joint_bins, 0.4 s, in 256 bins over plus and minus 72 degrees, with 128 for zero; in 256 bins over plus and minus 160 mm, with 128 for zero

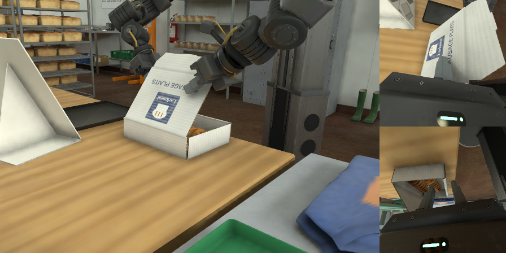R joints 51 22 -79 94 -63 -5 23, 375 -2 99, -27 56 -79, -82 -56 -11, 40. L joints 58 70 -120 124 10 -5 -134, 361 241 156, 40 -72 -57, -88 -48 0, 0. Torso joints 886. Base. Camera 611 986 305, -31 -90 -30, -95 31 3

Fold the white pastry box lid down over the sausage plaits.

126 133 130 103 138 185 69 92 121 124 127 126 135 127 123 0 128 128 128 128
